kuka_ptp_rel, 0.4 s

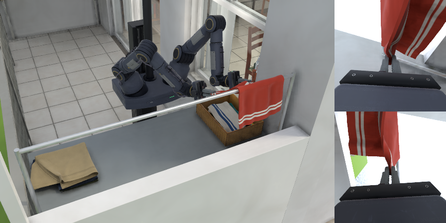R joints -26 55 9 106 7 -86 54, 582 87 1173, 90 26 35, -36 0 93, 6. L joints -3 35 -14 121 2 -90 -97, 582 307 1174, 90 26 35, 36 0 -93, 8. Torso joints 568. Base. Camera 1767 -739 2143, -72 35 -60, 44 90 0

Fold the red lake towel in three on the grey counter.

R: PTP_REL {A1 -0.08, A2 -7.46, A3 1.71, A4 6.98, A5 3.89, A6 0.17, A7 -1.43}
R: GRIP(7.0)
L: PTP_REL {A1 -3.52, A2 -6.86, A3 0.54, A4 5.66, A5 0.47, A6 2.32, A7 -2.92}
L: GRIP(4.0)
